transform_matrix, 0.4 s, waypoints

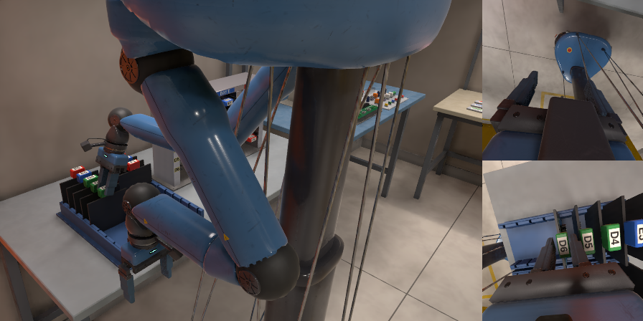R 547 71 142, 0 35 -94, 100 -1 0, 30. L 151 216 124, 0 0 -100, 0 -100 0, 94. Base. Camera -419 608 792, 56 -69 -45, -76 -65 5
right matrix: 0.011 1.000 0.000 0.547 0.938 -0.010 0.345 0.071 0.345 -0.004 -0.938 0.142; gripper: 0.030
left matrix: 1.000 0.001 -0.001 0.151 0.001 -1.000 0.003 0.216 -0.001 -0.003 -1.000 0.124; gripper: 0.094
base: 0.000 0.000 0.000

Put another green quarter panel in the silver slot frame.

right matrix: 0.011 1.000 0.002 0.548 0.938 -0.011 0.346 0.071 0.346 -0.002 -0.938 0.142; gripper: 0.000
left matrix: 1.000 0.001 -0.001 0.151 0.001 -1.000 0.002 0.216 -0.001 -0.003 -1.000 0.124
